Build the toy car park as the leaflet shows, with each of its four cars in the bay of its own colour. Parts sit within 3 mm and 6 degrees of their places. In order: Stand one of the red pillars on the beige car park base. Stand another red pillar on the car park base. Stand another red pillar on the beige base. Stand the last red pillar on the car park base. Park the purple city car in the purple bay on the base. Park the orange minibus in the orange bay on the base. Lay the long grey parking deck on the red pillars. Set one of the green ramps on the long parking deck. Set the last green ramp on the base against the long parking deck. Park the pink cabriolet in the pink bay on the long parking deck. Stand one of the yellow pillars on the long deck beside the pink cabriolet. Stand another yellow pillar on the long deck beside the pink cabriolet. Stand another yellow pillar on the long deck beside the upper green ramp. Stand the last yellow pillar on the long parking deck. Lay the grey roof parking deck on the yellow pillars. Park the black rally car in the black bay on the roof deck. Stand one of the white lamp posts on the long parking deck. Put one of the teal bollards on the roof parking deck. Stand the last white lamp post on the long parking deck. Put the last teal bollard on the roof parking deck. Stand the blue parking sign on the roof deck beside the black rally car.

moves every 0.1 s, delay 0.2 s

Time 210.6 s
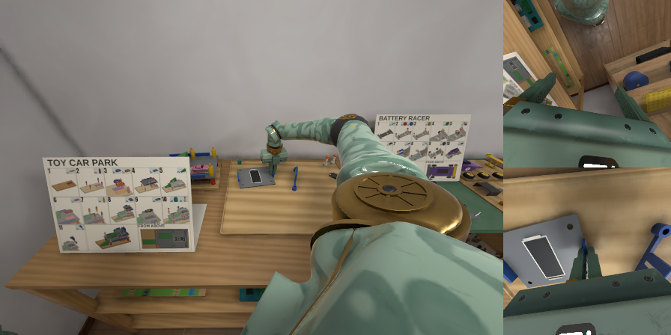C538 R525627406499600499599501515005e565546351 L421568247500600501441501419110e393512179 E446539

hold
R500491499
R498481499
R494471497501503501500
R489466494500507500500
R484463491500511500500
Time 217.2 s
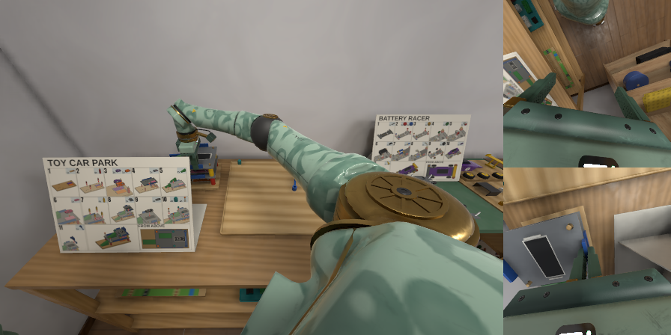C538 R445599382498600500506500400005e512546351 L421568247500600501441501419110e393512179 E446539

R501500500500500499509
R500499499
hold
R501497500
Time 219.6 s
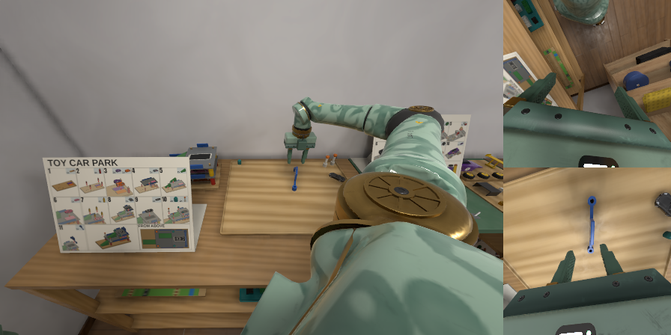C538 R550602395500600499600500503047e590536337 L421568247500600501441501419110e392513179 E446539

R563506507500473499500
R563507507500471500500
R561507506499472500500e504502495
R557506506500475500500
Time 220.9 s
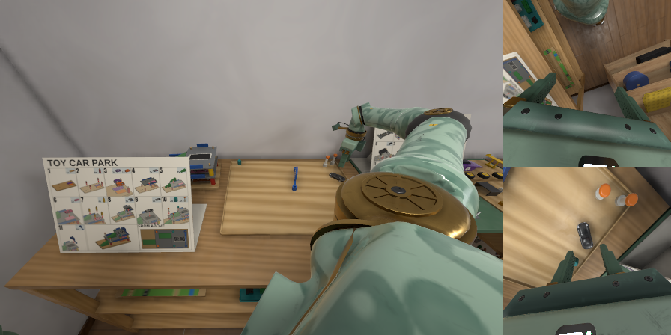C538 R602609401501600500569500572047e596536330 L421568247500600501441501419110e392512179 E446539

hold
R500500500
hold
hold
hold
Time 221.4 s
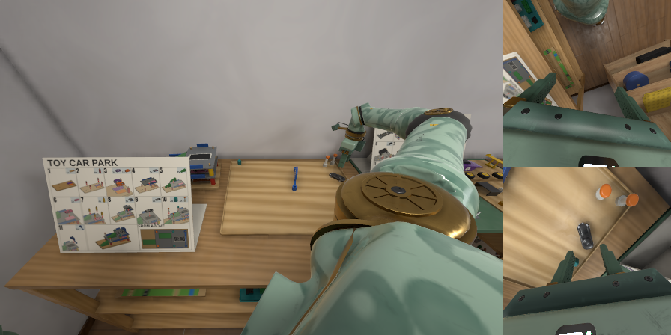C538 R602609401501600500569499572047e596536330 L421568247500600501441501419110e392512179 E446539

R498511500501500501500
R497523500501501502500
R498531500
R500533499
R500527499
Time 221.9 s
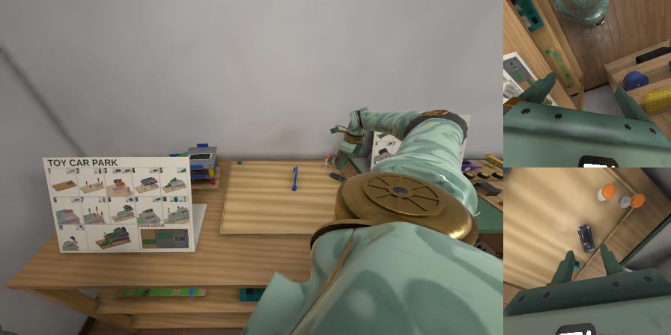C538 R601614401499600501570500572047e595537331 L421568247500600501441501419110e392512179 E446539

R501517500
R501511500
R500509499
R500506499
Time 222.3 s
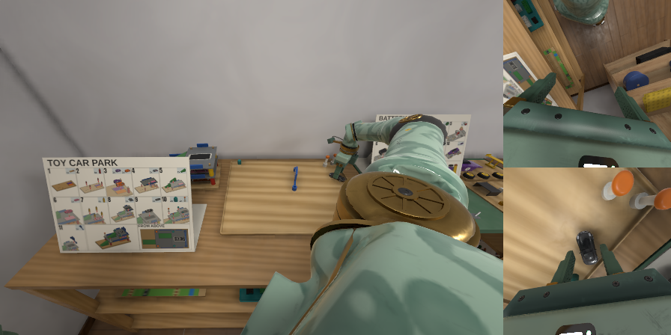C538 R601626401499600501570500571047e592540335 L421568247500600501441501419110e392512179 E446539

R500503500
hold
R500500500
hold
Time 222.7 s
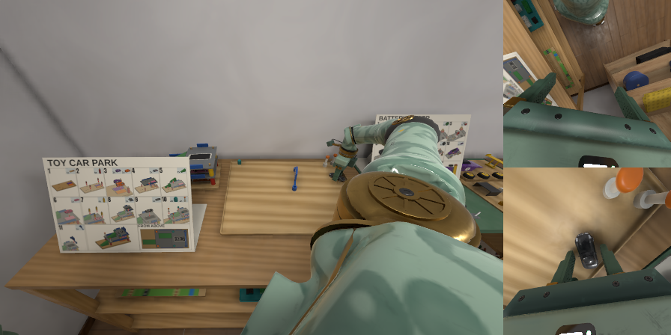C538 R601629401499600501570500571047e590541336 L421568247500600501441501419110e392512179 E446539

R500500499500499500460
R500500499500499500460
R501499500500500500460
R501499500500501500490
R500500500500500500490
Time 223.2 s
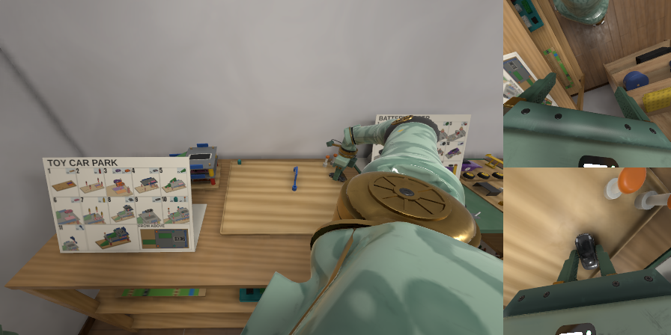C538 R601629401499600501570500572030e590541336 L421568247500600501441501419110e392512179 E446539

R500500500500500500490
hold
hold
hold
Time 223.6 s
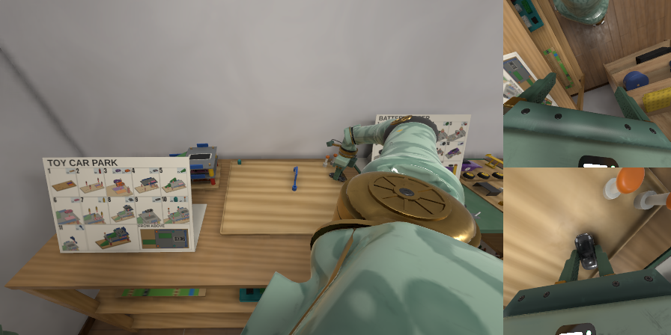C538 R601629401499600501570500572030e590541336 L421568247500600501441501419110e392512179 E446539

hold
R497487500e509499492
R491474500500502500500
R478470502501515500500
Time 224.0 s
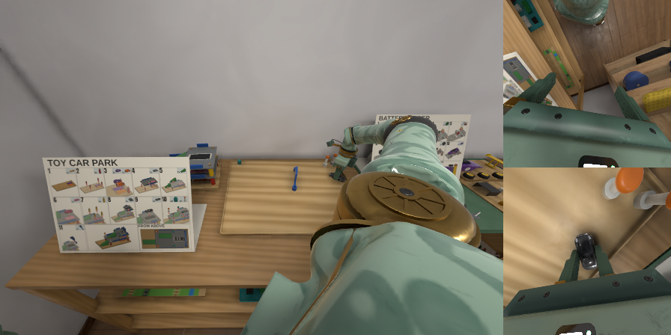C538 R601629401499600501570500571030e590541336 L421568247500600501441501419110e392512179 E446539

R463471504501528500500
R450474506500535500500
R443477507500537500500
R443479507500538500500
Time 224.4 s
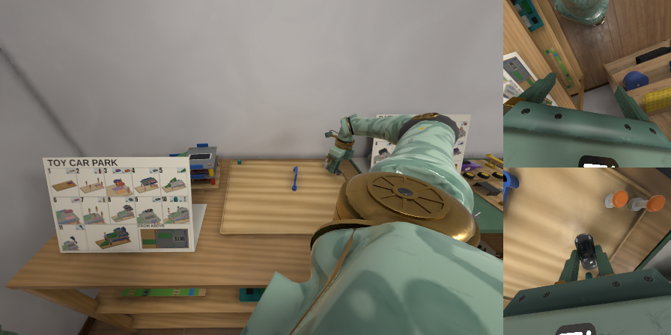C538 R592617402499600502584500555030e594538332 L421568247500600501441501419110e392512179 E446539

R447481506500538500500
R449482506500538500500
R451483506500537500500
R460486504500530501500
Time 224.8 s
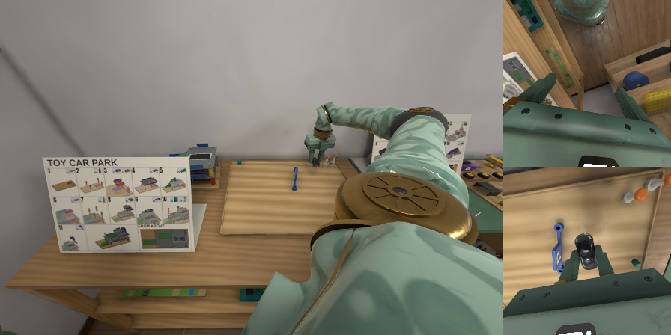C538 R568608405500600501600500502030e590537336 L421568247500600501441501419110e393512179 E446539

R472490503501521501500
R486494502501511500500
R496497500
hold
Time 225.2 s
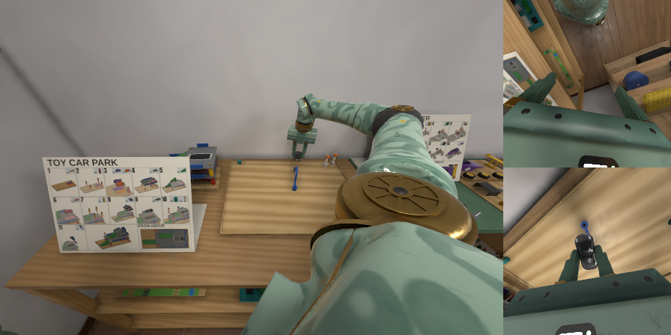C538 R551602407500600501591501458030e584538342 L421568247500600501441501419110e393512179 E446539

hold
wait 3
R501500500
hold
hold
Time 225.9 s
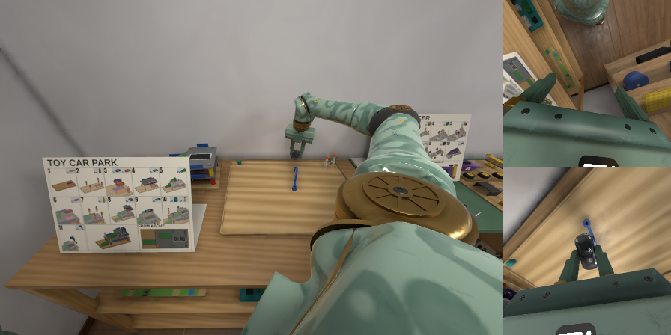C538 R550601407500600501590500456030e583538342 L421568247500600501441501419110e392512179 E446539

hold
B501501505
B505504519
B511508536
B515511549
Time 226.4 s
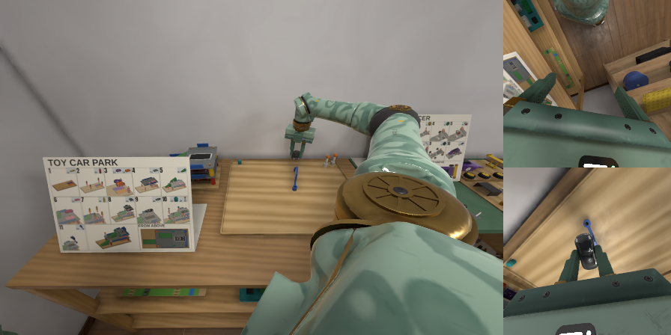C538 R550601407500600501590500456030e583538342 L421568247500600501441501419110e392512179 E446539

B516513555
B514512552
B511509541
B507505523
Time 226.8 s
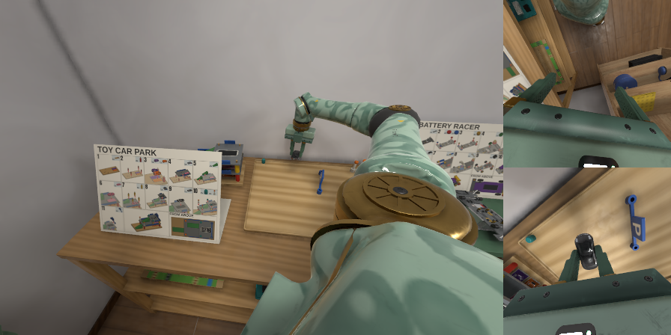C538 R550601407501600501590500456030e583538342 L421568247500600501441501419110e393512179 E446539

hold
hold
hold
hold
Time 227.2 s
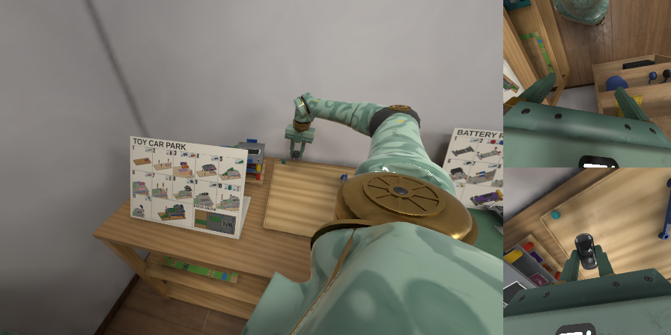C538 R550601407501600501590500456030e583538342 L421568247501600501441501419110e393512179 E446539

hold
hold
R499499500500501500500
R489495501500508500500
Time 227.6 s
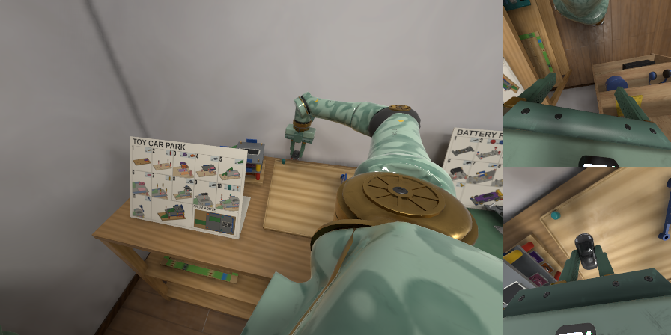C538 R550601407500600501590500456030e583538342 L421568247500600501441501419110e393512179 E446539

R477492503500516500500
R465488504500525500500
R456486505500532500500
R453486506500535500500
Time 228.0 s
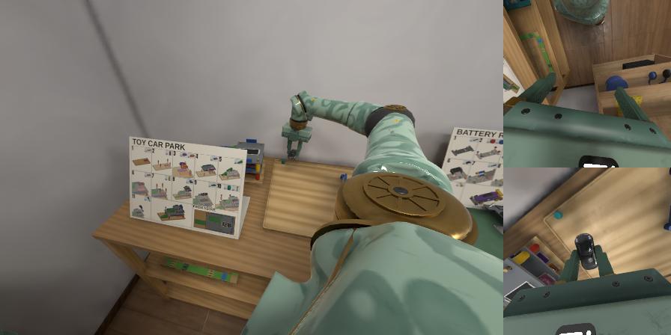C538 R545600408500600501584500445030e580538344 L421568247500600501441501419110e392512179 E446539

R453489506500535500500
R449491507501535500500
R445493507501535500500
R448497506501536500500
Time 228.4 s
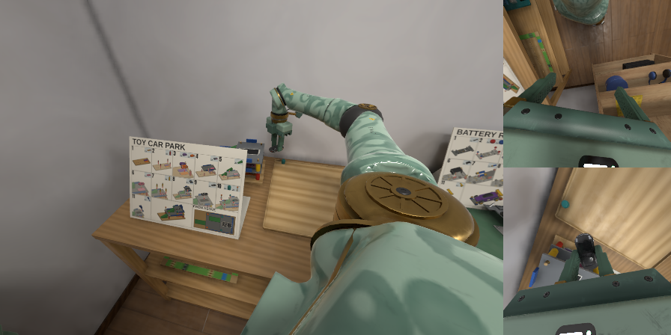C538 R525594410501600499546499411030e567540351 L421568247500600501441501419110e393512179 E446539

R455501505501534500500
R468505503501523501500
R481508502501511501500
R492506501
